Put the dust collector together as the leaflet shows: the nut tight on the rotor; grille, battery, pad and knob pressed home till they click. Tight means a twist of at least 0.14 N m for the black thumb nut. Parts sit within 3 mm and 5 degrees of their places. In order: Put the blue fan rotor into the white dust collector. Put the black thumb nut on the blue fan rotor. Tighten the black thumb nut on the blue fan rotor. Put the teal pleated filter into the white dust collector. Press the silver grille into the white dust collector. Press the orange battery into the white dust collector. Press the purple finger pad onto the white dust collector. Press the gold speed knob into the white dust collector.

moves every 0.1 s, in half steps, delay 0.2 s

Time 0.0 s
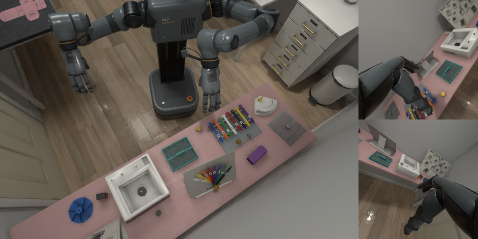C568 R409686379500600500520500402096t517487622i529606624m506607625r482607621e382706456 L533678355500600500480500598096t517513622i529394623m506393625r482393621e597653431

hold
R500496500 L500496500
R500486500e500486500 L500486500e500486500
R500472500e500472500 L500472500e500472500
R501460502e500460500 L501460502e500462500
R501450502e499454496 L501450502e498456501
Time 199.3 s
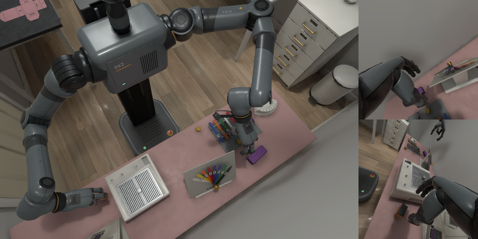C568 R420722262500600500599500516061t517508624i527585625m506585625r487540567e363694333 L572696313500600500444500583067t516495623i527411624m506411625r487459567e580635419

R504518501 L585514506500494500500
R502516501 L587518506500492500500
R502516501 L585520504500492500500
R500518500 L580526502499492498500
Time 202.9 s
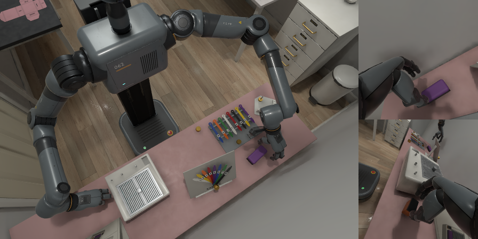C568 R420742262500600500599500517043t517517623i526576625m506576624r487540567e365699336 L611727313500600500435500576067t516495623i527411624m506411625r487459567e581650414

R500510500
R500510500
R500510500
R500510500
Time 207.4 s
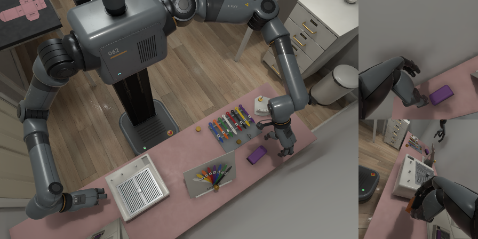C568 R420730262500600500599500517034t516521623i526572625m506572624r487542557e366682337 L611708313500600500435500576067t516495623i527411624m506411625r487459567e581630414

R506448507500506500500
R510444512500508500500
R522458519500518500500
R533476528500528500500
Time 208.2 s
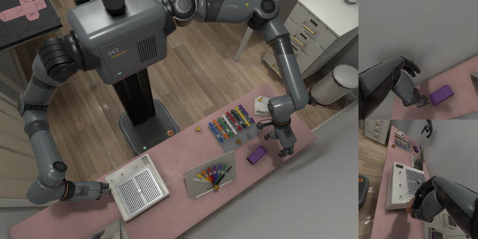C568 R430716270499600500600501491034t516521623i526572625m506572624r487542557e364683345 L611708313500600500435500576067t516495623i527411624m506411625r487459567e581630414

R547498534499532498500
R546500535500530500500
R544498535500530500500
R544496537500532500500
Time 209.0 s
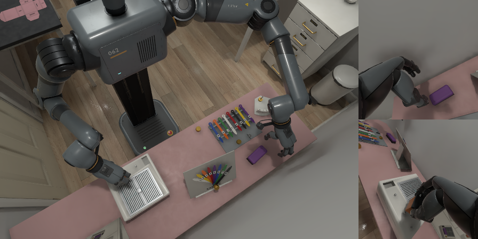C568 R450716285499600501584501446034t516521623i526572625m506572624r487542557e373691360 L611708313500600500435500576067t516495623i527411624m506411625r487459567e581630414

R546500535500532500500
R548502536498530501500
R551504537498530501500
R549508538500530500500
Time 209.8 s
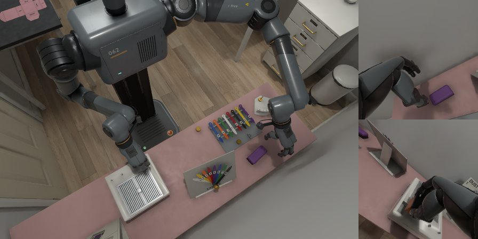C568 R470718300500600500553500415034t517521624i526572625m506572624r486543556e390698372 L611708313500600500435500576067t516495623i527411624m506411625r487459567e581630414

R500514500
R498508499
Rt502524494
R500500500
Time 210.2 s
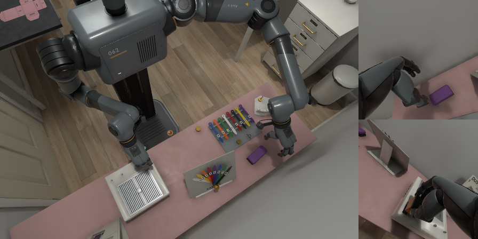C568 R471722300500600501553501415034t517521624i526572625m506572624r486543556e390698373 L611708313500600500435500576067t516495623i527411624m506411625r487459567e581630414

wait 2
R500500500
R500504500
R498508501
R498508501 L500500500
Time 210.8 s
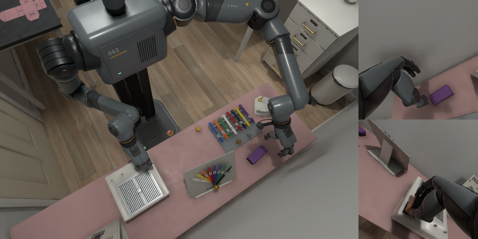C568 R471722300500600500553501415034t517521624i526572625m506572624r486543556e390698373 L611708313500600500435500576067t516495623i527411624m506411625r487459567e581630414

R498508501500498500500
R498508501
R500508500
R500506500
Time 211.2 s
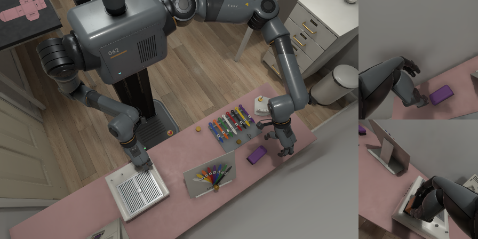C568 R470724300500600501553501415034t517521624i526572625m506572624r486543556e389698373 L611708313500600500435500576067t516495623i527411624m506411625r487459567e581630414

R500506500
R500508500
R500508500
R500508500
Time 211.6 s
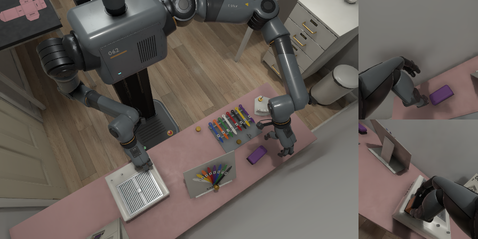C568 R470726300500600501553501415034t517521624i526572625m506572624r486543556e388697373 L611708313500600500435500576067t516495623i527411624m506411625r487459567e581630414

R500500500
R499494498
hold
R500498500
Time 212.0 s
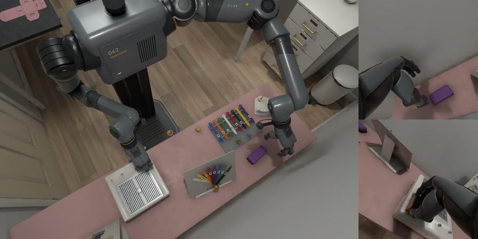C568 R470726300500600501553501415034t517521624i526572624m506572624r486543556e388697374 L611708313500600500435500576067t516495623i527411624m506411625r487459567e581630414

hold
Rt501524494i499489498
hold
R500500500
R500502500
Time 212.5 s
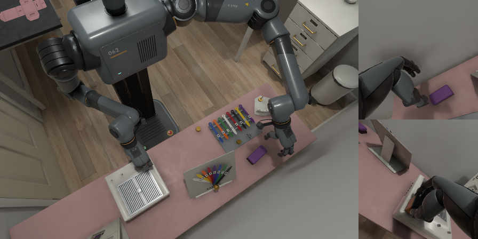C568 R470726300500600501553501415034t517521624i526572625m506572625r486543556e388697373 L611708313500600500435500576067t516495623i527411624m506411625r487459567e581630414

R500504500
R500504500
R500504500
R500504500
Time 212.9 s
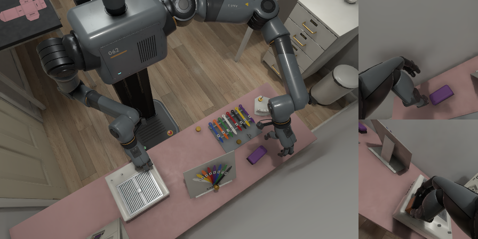C568 R471727300500600501553501415034t516521623i526572625m506572625r486543556e388697374 L611708313500600500435500576067t516495623i527411624m506411625r487459567e581630414

R500504500
hold
R500502500
R499504498
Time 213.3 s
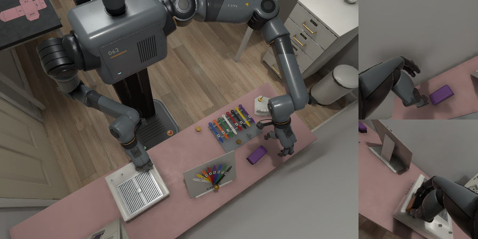C568 R471727300500600501553501415034t516521623i526572625m506572625r486543556e388697374 L611708313500600500435500576067t516495623i527411624m506411625r487459567e581630414

R499504498
hold
hold
R500502500t503524493
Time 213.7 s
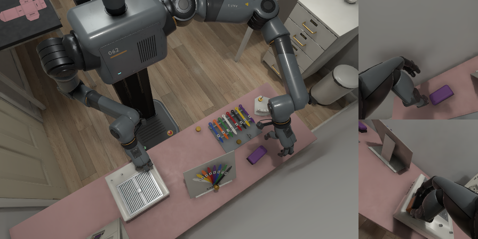C568 R471728300500600501553501415034t516521623i526572625m506572625r486543556e388697374 L611708313500600500435500576067t516495623i527411624m506411625r487459567e581630414

R500506500
hold
R500506500
R500506500
R500508500
hold
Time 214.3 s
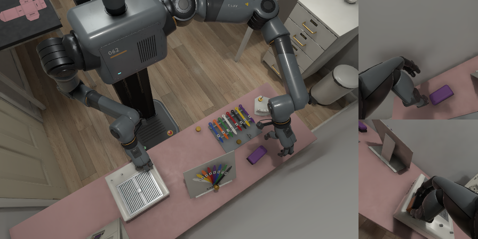C568 R471729300500600500553501415034t516522623i526572625m506572625r486543556e388697374 L611708313500600500435500576067t516495623i527411624m506411625r487459567e581630414

R500504500
R500504500
R500506500
R499506498
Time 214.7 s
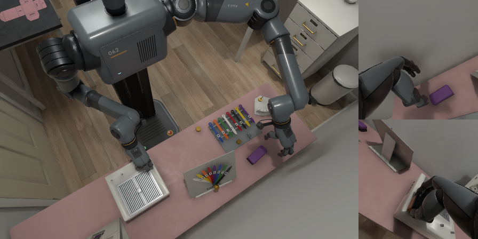C568 R471729300500600500553501415034t516522623i526572625m506572625r486543556e388697374 L611708313500600500435500576067t516495623i527411624m506411625r487459567e581630414

R499506498
R500506500
R500508500t504524494
hold
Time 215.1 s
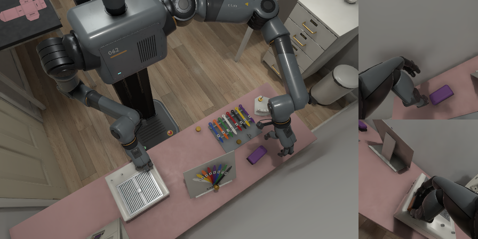C568 R471730300500600500553500415034t516522623i526572625m506572625r486543556e388697374 L611708313500600500435500576067t516495623i527411624m506411625r487459567e581630414

hold
hold
R500508500
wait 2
R499510498t504530491i499485496m500486495
R499512498t505537486i499481494m500482493
R500514500t505538486
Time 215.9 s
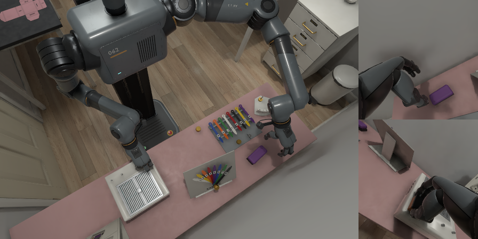C568 R471730300500600500553500415034t517521623i526572625m506572625r486543556e388697374 L611708313500600500435500576067t516495623i527411624m506411625r487459567e581630414

R500514500
R499514498i499482495m500483494
R499514498
R499514498
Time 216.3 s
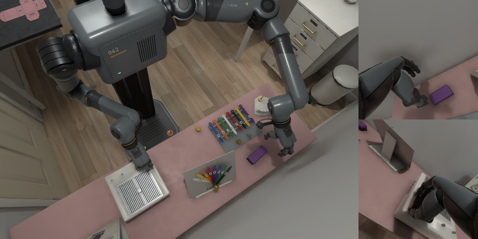C568 R471731300500600500553500415034t517522623i526571624m506571624r486543556e388697374 L611708314500600500435500576067t516495623i527411624m506411625r487459567e581630414

R500512500
R500512500
R499512498
R499514498
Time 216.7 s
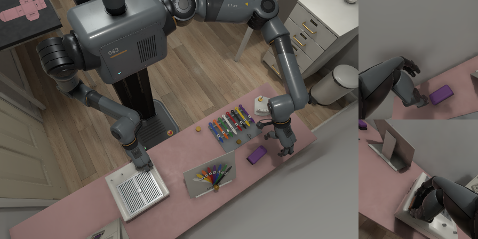C568 R471732300500600500553500415034t517522623i526571624m506571624r486543556e388697375 L611708313500600500435500576067t516495623i527411624m506411625r487459567e581630414

hold
R500512500
R499514498
R499516498
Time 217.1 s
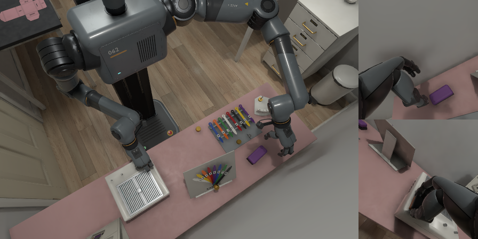C568 R471732300500600500553500415034t517521623i526571624m506571624r486543556e388697375 L611708314500600500435500576067t516495623i527411624m506411625r487459567e581630414

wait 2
R499512498
R500510500
R500506500
R500504500
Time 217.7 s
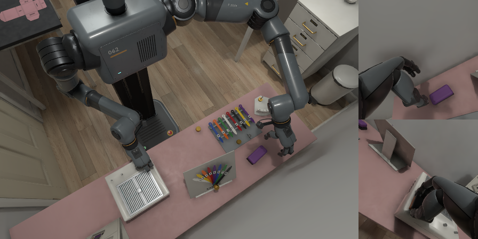C568 R471732300500600500553500415034t517522623i526571624m506571624r486543556e388697375 L611708314500600500435500576067t516495623i527411624m506411625r487459567e581630414

hold
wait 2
R502500499
R502496499
hold
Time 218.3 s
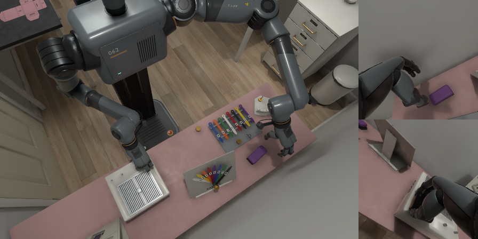C568 R471732301500600500553500415034t517522623i526572624m506572624r486543556e388697375 L611708313500600500435500576067t516495623i527411624m506411625r487459567e581630414

R502496499
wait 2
R500498500t502520495i499491498m500491497
R500500500t500501500i500500501m500499500
Rt500499500i500501500m500501500
Rt500499500i500501500m500502500
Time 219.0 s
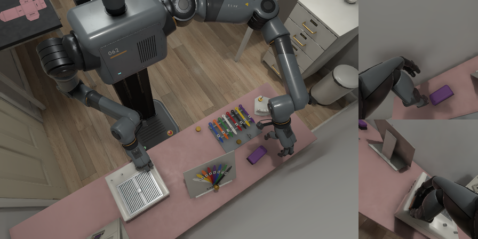C568 R471732300500600500553501415035t516520623i526572625m506572624r486543556e388697375 L611708313500600500435500576067t516495623i527411624m506411625r487459567e581630414

Rt500499500i500502500m500502500
Rt500498500i500503500m500502500
Rt500491500i501509500m500508500r500498504
Rt501492500m500507500r500497506
Rt501495500i500504500m500505500r500498507
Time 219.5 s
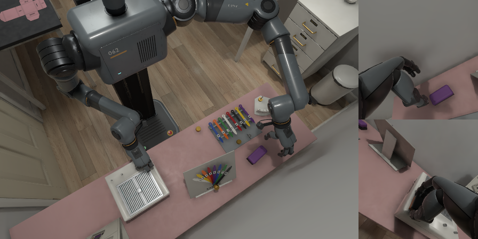C568 R471732300500600500553501415044t516516624i526577625m506576625r486542557e388697375 L611708313500600500435500576067t516495623i527411624m506411625r487459567e581630414

Rt501500500m500501500r500499506
R500498500t500501500r500500504 Lt500497500i500504500m500503500
R499482498r500500503 L500506500t501494501i500503501m500502500
R499462496 L500514500t501488500i500505500m500504499r500500498
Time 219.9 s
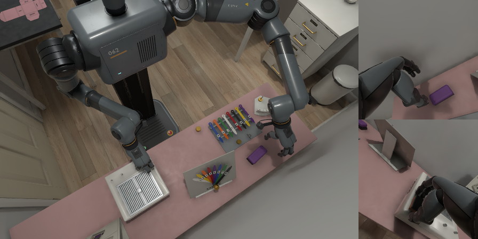C568 R471732300500600501553501415053t517512624i527581625m506581625r487540565e388697375 L611708313500600500435500576066t516494623i527412624m506412625r487459567e581630414

R490446493500498500500t500501500 L500524500t500497500i500501500m500501500r500501500
R480436487500496500500 L502530499t500503500m500501500
R464442475500490500500 L500532500r500500501
R451454467500484500500 L498530501
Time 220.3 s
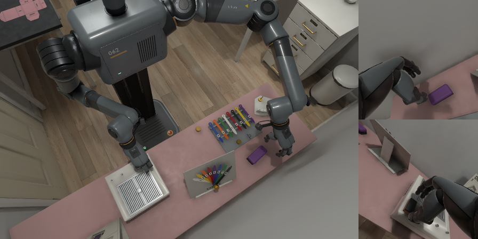C568 R469721299500600500555500416052t517512624i527581625m506581625r487540566e388698372 L611712313500600500435500576057t517488623i527415625m506414624r487460566e581632413

R449466469500482500500 L500524500t500501500
R457476473500486500500e491496496 L499518498
R462480476500488500500e569518544 L500518500
R459484473500486500500e636530564 L502520499
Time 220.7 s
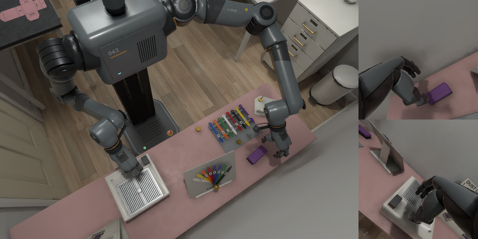C568 R458713292500600500564500423052t517512624i527581625m506581625r487540566e383696369 L611718313500600500435500576060t517492624i527415625m506415624r487460567e581635411

R447488468500480500500e608522529 L504524501
R434494461501474502500e511508472 L502530499
R424496454501470502500e431496441 L495532497
R419496451500470500500e411486437 L493528498
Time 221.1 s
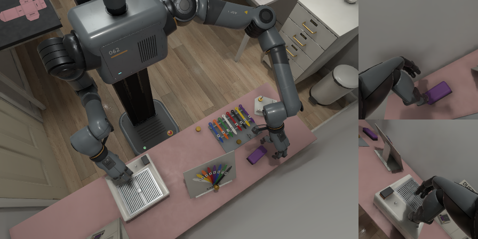C568 R448710286500600500575500434052t517512624i527581625m506581625r487540566e400700374 L612723313499600500435500576060t517491624i527415625m506415624r487460567e581637410

R424496454500470500500 L496526499
R429496456500470500500 L501530502
R431496456500470500500 L505534503
R430496452500472500500 L502536499
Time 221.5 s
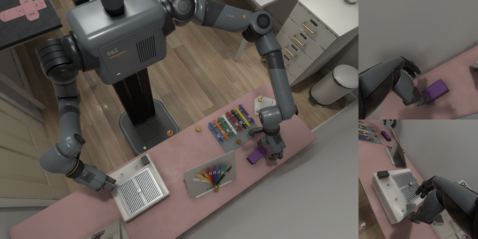C568 R430710275500600500588500453052t517512624i527581625m506581625r487540566e385698361 L611730313500600500435500576060t517491624i527415625m506415624r487460567e580641408

R428498452500472500500 L499532498
R426500455500470500500 L498530499
R429498456500470500500 L498530501
R435496457500472500500e459462445 L501530502
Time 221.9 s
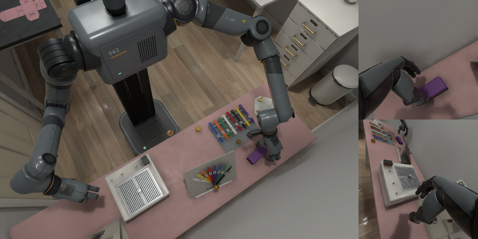C568 R415709265500600500596500474052t517512624i527581625m506581625r487540566e378693349 L611737313500600500435500576060t517491624i527415625m506415624r487460567e579645406

R442496459500474500500e454456451 L501528502
R450498465500478500500e459456460 L501522502
R464500475500486500500e469466474 L498514501
R477498486500492500500 L500508500
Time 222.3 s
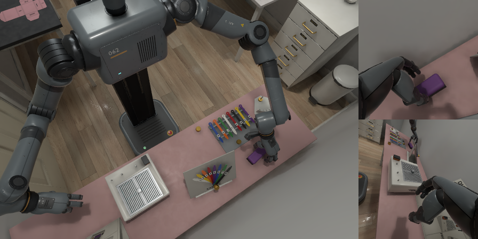C568 R402709256500600500600500493052t517512624i527581625m506581625r487540566e369685338 L611743313500600500435500576060t517491624i527415625m506415624r487460567e578648404

R488498495
R495500497498498501500 L500502500
hold
hold
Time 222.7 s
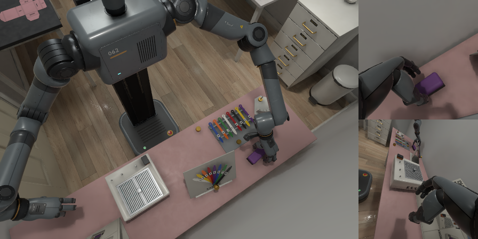C568 R399708254500600500600500498052t517512624i527581625m506581625r487540566e367682336 L611744313500600500435500576060t517491624i527415625m506415624r487460567e578649404

hold
hold
hold
L502502501
L502506499
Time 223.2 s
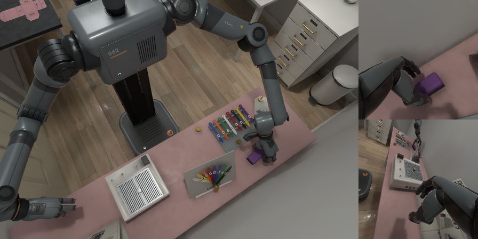C568 R399709254500600500600500498052t517512624i527581625m506581625r487540566e367682336 L611744313500600500435500576060t517491624i527415625m506415624r487460567e578649404

L500510500
L499512498
L500512500
L501510502
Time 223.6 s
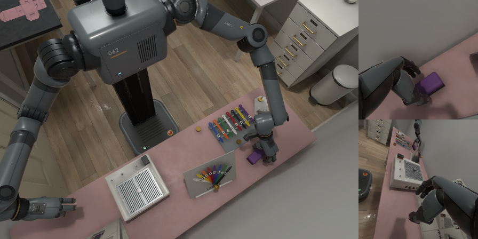C568 R399709254500600500600500498052t517512624i527581625m506581625r487540566e367682336 L611746313500600500435500576060t517491624i527415625m506415624r487460567e577650403

L501510502500502500500
L500510500
L500510500
L500510500
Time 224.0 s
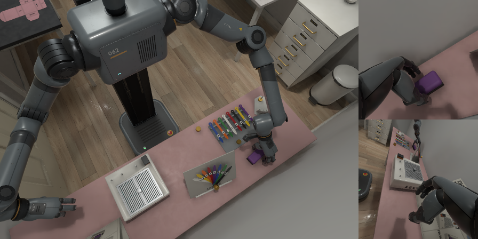C568 R399709254500600500600500498052t517512624i527581625m506581625r487540566e367682336 L611748313500600500436500577060t517491624i527415625m506415624r487460567e577651402

L500510500
L502510499
hold
L500502500
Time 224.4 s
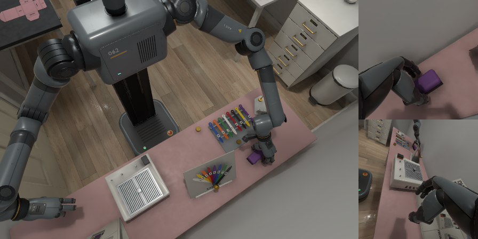C568 R399709254500600500600500498052t517512624i527581625m506581625r487540566e367682336 L611750313500600500436500577060t517491624i527415625m506415624r487460567e576653401

hold
hold
Lt500495500i500505500m500504500
L500500500m500505500
Lt500495500i500505500m500505500
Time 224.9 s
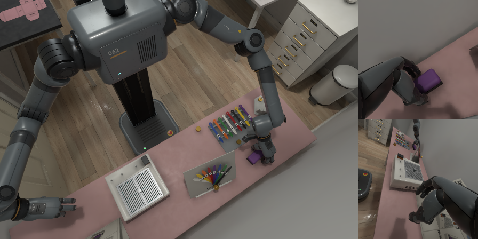C568 R399709254500600500600500498052t517512624i527581625m506581625r487540566e367682336 L611751313500600500436500577059t517491624i527416625m506415624r487460567e576653401

Lt500496500i500505500m500505500
Lt500496500i500505500m500505500
L500500500t500496500i500505500m500505500
Lt500496500i500505500m500505500
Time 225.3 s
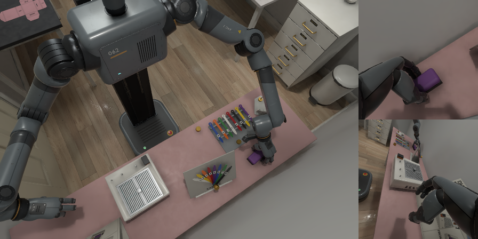C568 R399709254500600500600500498052t517512624i527581625m506581625r487540566e367682336 L611751313500600500436500577046t517485624i526423625m506422624r487460567e576653401

Lt500501500i500499500m500505500
Lt500495500i500502500m500502500
Lt501484497i500507499m500505498r500500497
Lt502474495i499512498m500509497
Lt502474493i499512497m500511496r500500497
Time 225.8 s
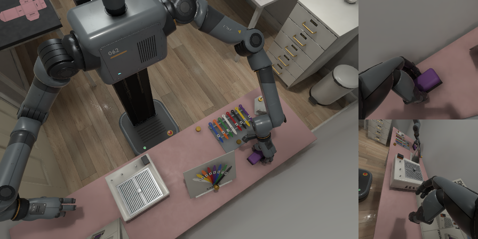C568 R399709254500600500600500498052t517512624i527581625m506581625r487540566e367682336 L611751313500600500436500577042t517484624i526425625m506425625r487460566e576653401

Lt502473494i499515497m500514496r500500497
Lr500500497
Lr500500497
Lr500500497
L500500500
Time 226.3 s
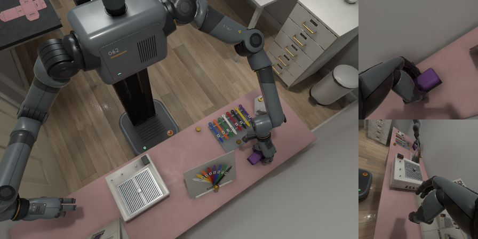C568 R399709254500600500600500498052t517512624i527581625m506581625r487540566e367682336 L611751313500600500436500577040t516482624i526426625m506426624r487460561e576653401

Lr500499497
L500496500
L500480500
L498460501t503473493r500499499
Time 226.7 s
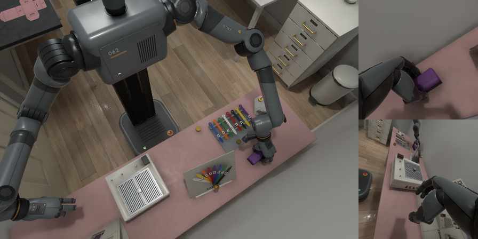C568 R399709254500600500600500498052t517512624i527581625m506581625r487540566e367682336 L611751313500600500436500577040t516482624i526426625m506426624r487459558e576653401

L495440506
L487428514
L478428525
L468436539500502500500
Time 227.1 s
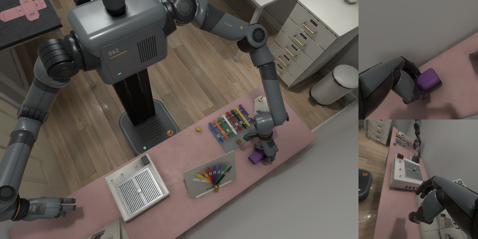C568 R399709254500600500600500498052t517512624i527581625m506581625r487540566e367682336 L611741313500600500436500577040t516482623i526426625m506426624r487458557e579645407

L460442549500504500500
L458446554501504502500
L454450555501504502500
L449452553501504502500
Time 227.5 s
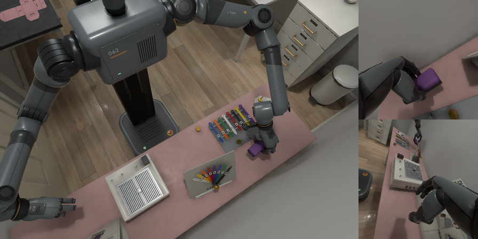C568 R399709254500600500600500498052t517512624i527581625m506581625r487540566e367682336 L604727322501600499437501578040t516482623i526426625m506426624r487458557e581634419

L440462545501504502500
L433474534502504501500
L424484524502504501500
L417490516
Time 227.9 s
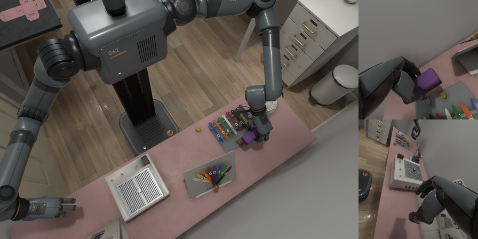C568 R399709254500600500600500498052t517512624i527581625m506581625r487540566e367682336 L592718332500600499439501579040t516482623i526426625m506426624r487458557e580626430

L412494511501504502500
L411494509500506500500
L414492511t504473493r500499500
L414492511502504501500
